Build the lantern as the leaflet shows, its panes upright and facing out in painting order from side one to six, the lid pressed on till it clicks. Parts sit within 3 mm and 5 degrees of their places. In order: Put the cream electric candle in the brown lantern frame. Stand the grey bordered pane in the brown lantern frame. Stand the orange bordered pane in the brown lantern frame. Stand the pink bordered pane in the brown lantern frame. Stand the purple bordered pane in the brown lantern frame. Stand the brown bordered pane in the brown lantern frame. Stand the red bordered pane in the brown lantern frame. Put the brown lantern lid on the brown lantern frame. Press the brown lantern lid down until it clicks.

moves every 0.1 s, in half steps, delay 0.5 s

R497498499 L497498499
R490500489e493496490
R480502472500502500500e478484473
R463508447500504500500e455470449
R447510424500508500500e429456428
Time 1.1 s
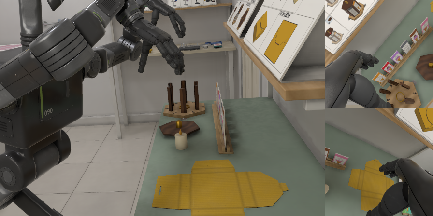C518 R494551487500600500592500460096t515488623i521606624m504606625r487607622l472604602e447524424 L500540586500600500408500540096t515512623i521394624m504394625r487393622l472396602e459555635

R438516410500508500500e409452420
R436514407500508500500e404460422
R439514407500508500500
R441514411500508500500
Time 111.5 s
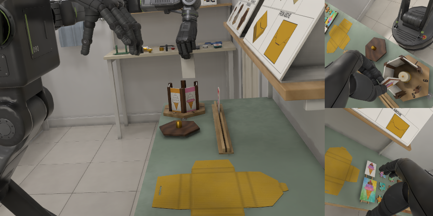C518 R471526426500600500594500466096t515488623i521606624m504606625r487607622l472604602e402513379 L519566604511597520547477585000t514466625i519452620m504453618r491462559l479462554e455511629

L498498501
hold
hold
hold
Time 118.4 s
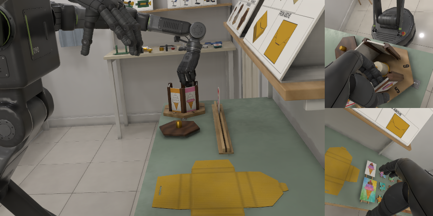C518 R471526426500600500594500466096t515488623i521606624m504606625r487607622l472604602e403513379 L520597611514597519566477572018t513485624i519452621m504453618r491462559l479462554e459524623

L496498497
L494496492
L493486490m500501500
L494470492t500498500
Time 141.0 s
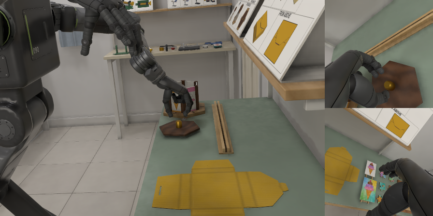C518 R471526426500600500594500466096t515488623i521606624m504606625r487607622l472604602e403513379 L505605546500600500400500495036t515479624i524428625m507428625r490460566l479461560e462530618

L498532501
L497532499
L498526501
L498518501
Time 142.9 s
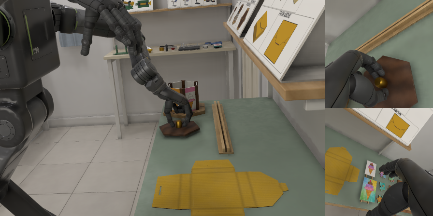C518 R471526426500600500594500466096t515488623i521606624m504606625r487607622l472604602e403513379 L504614546500600500400500495023t515473624i524435626m507435625r490460566l479461560e462535616

Lt502480493i498508496m499511495r500500497l500500497
Lt503473490i497510495m499513494l501500497
Lt503475491r500500497
Li498511496r500500497l501499497
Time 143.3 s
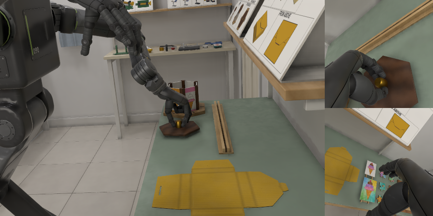C518 R471526426500600500594500466096t515488623i521606624m504606625r487607622l472604602e403513379 L504614546500600500400500495017t515470625i524440626m507438626r490460566l479461560e462534616

Lt502476491i498512496m500513495
Lt502475490r500500497
Lt502474490i498513495m500513494r500500497l500500498
L498496501m499514494l500500498
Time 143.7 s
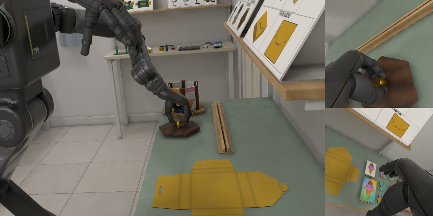C518 R471526426500600500594500466096t515488623i521606624m504606625r487607622l472604602e403513379 L504614546500600500400500495013t516468624i523441625m506439625r490460564l479461557e462535616

L498484501t502473489r500499497l500500498
L499468503t502472488m499514493l500499498
L501446506t502472488i497513495m500515493
L500430509500502500500t502472488i497514494r499499499e496458520
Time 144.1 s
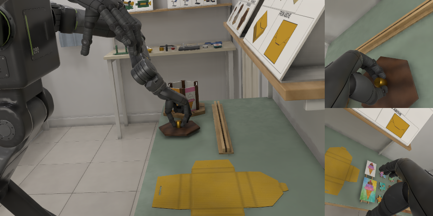C518 R471526426500600500594500466096t515488623i521606624m504606625r487607622l472604602e403513379 L504614546500600500400500495013t516468624i523441625m506439625r491460560l479460555e462535616

L502422517500506500500t502469486i497516493m500517491l500499499e491450527
L505422524500510500500t502468485r499499499e484448535
L505424533500514500500r500498499e474454542
L504422536500514500500e470450544
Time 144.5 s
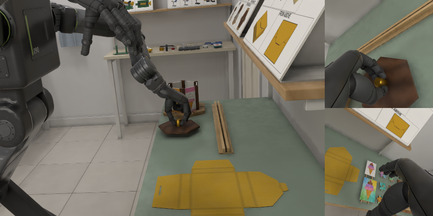C518 R471526426500600500594500466096t515488623i521606624m504606625r487607622l472604602e403513379 L504611546500600500400500495012t516467624i524442625m505439625r491459557l479459552e462532617

L504422536500514500500
L503426534500512500500
L505442542500512500500
L508460552500512500500t502470486m500519490
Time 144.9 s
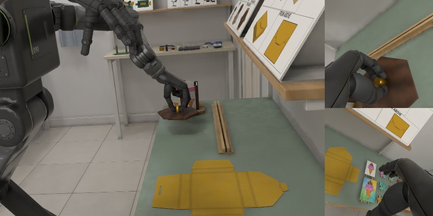C518 R471526426500600500594500466096t515488623i521606624m504606625r487607622l472604602e403513379 L505597549500600500400500500011t516467624i525443625m505439625r490458556l478458551e459523623

L509482564498512501500
L512492574498512501500
L513500581500512500500
L513500581500512500500
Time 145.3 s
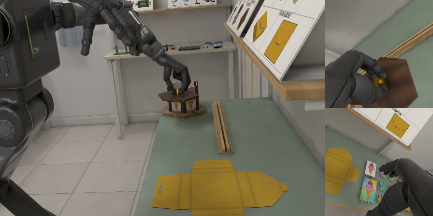C518 R471526426500600500594500466096t515488623i521606624m504606625r487607622l472604602e403513379 L506583556500600500400500508011t516466623i525443625m505438626r490457556l478458551e452516631

L509502578500512500500
L509500578500510500500e451494526
L508500581500510500500e455492522
L508498581500512500500
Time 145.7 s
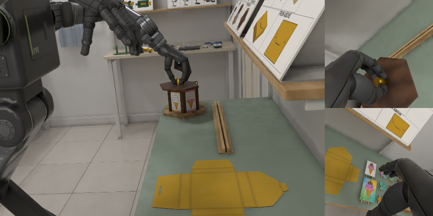C518 R471526426500600500594500466096t515488623i521606624m504606625r487607622l472604602e403513379 L508580568500600499401500516011t516466623i525443625m505439626r490457556l478458551e442514639

L509500578500512500500
L509498569500510500500
L509500556502508499500
L506500539502506499500
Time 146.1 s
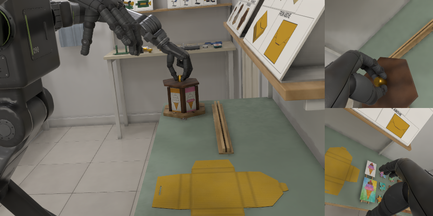C518 R471526426500600500594500466096t515488623i521606624m504606625r487607622l472604602e403513379 L510580583500600500403500524011t516466623i525443625m505439626r490457556l478458551e432513645

L503500523
hold
hold
hold
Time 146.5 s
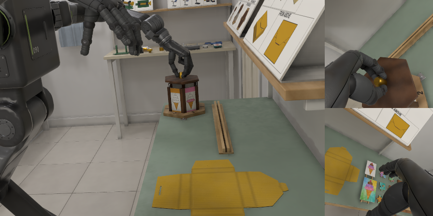C518 R471526426500600500594500466096t515488623i521606624m504606625r487607622l472604602e403513379 L512581597499600499405500530011t516466623i525443625m505439626r490457556l478458551e426513648

hold
hold
L500498496
hold
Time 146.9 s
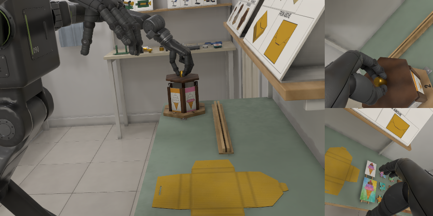C518 R471526426500600500594500466096t515488623i521606624m504606625r487607622l472604602e403513379 L513581601500600500405500532011t516466623i525443625m505439626r490457556l478458551e425513648

hold
Li495516493
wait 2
L499500498499502498500
L499502498
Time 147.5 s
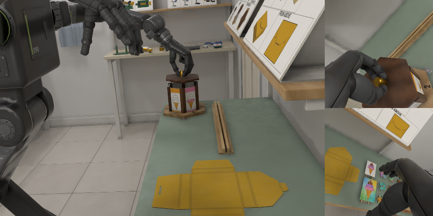C518 R471526426500600500594500466096t515488623i521606624m504606625r487607622l472604602e403513379 L513581601500600500405500532011t516466623i525443625m505439626r490457556l478458551e425513648

L497506499501504497500
L497508499500504496500
L496510500500504496500
L496508500500504496500t501470486m500520489
L498506501500504496500
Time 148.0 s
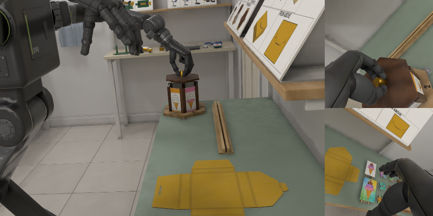C518 R471526426500600500594500466096t515488623i521606624m504606625r487607622l472604602e403513379 L513581600500600500406500533011t515467623i524443625m505439626r490457556l478458551e425514648

L500504500500504496500
L500502500t502471487i497514494m504522488
Lm505523486
Lt501472487m504523486
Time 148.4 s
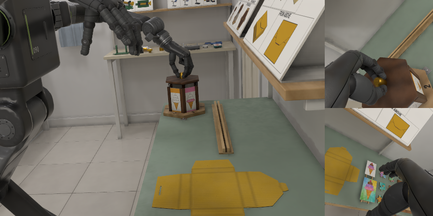C518 R471526426500600500594500466096t515488623i521606624m504606625r487607622l472604602e403513379 L512583600503600500406503535011t515467623i524443625m505439626r490457556l478458551e424514648

Lm500521489
Lt506471487i496508496
Lt509477491i498503498m498519491
Lt515482494i499497501m494515494
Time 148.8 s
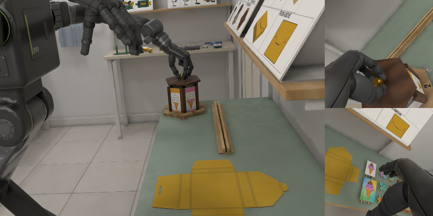C518 R471526426500600500594500466096t515488623i521606624m504606625r487607622l472604602e403513379 L512584600505600500407505537008t515465623i524446624m504438626r490457556l478458551e423514648

Lt517484496i501494503
Lt515486496
Lt506489497i500497501
Lt498492497i500504498m498511496
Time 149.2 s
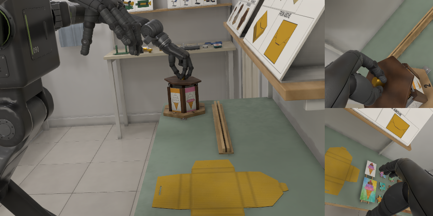C518 R471526426500600500594500466096t515488623i521606624m504606625r487607622l472604602e403513379 L512584600505600500407505537005t503463621i522453621m512435626r490457556l478458551e423514648

Lt498496499i499506498m499504500
Lm499502501
hold
Li499505499m500501500
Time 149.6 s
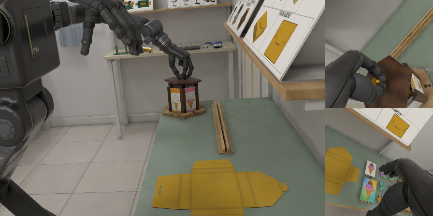C518 R471526426500600500594500466096t515488623i521606624m504606625r487607622l472604602e403513379 L512584600505600500407505537000t519456621i523446624m507444623r490457556l478458551e423514648

hold
Lt498506503i501499501m501498502r500503510l501503509
Lt498504504i501503501m501500503
Lt498502502m500501502
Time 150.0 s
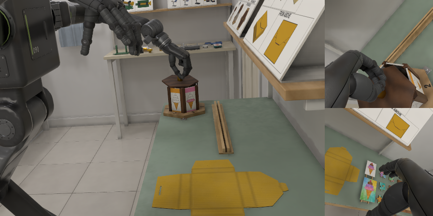C518 R471526426500600500594500466096t515488623i521606624m504606625r487607622l472604602e403513379 L512584600505600500407505537000t517456621i523447624m506449623r490457556l478458551e423514648

Lt499498501l500500502
L500498500t500496499i499503499m500502499
Lt501490497i499505498m500504498r500499498l500500498
L501496497t500495499i499503499m500503499r500500497l501500497
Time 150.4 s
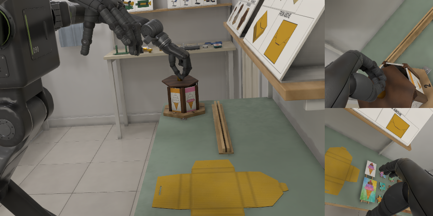C518 R471526426500600500594500466096t515488623i521606624m504606625r487607622l472604602e403513379 L512584600505600500407505537000t516459623i523446625m506448624r490459561l479460555e423514648

L501494497t500496499r500500497
L503488496i499502499r500500497l500500497
L501482497t500497499m500501499r500499498l500499498
L501478497r500499499l500499499
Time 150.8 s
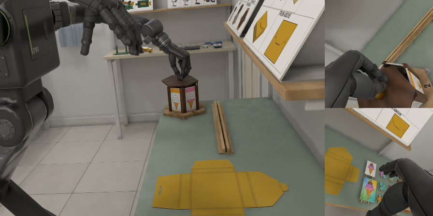C518 R471526426500600500594500466096t515488623i521606624m504606625r487607622l472604602e403513379 L512584600505600500407505537000t515459624i524449626m506449625r490460566l479461560e423514648

L499476498t500496498m500502499
L499478498
L499480498
L502486499
